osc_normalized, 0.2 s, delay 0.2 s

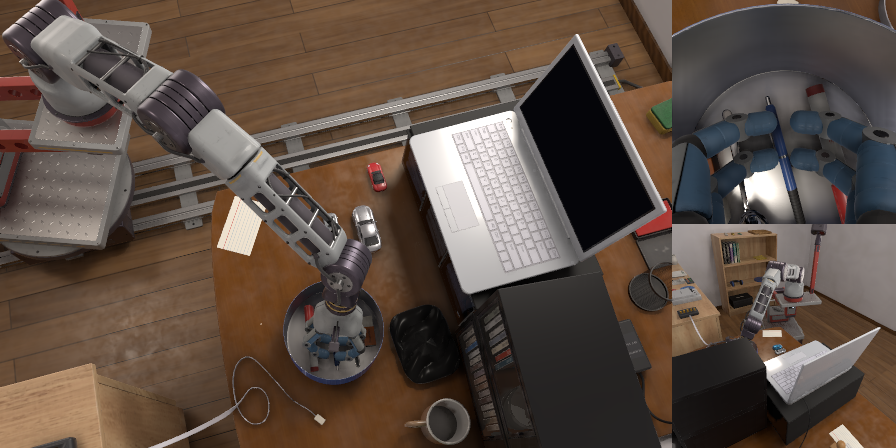R 917 -522 16, -6 -44 -90, -100 5 5, 10, tips 18 -13 131, 18 13 130, -18 13 130, -18 -13 130. Base. Camera 934 -716 1254, -2 35 -93, 100 8 0

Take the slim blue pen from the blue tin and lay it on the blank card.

[0.000, 0.000, 0.000, 0.000, 0.000, 0.000, 1.00, 0.000, 0.006, 0.000, 0.000, -0.013, 0.000, 0.000, -0.006, 0.000, 0.000, 0.006, 0.000, 0.000, 0.000, 0.000]
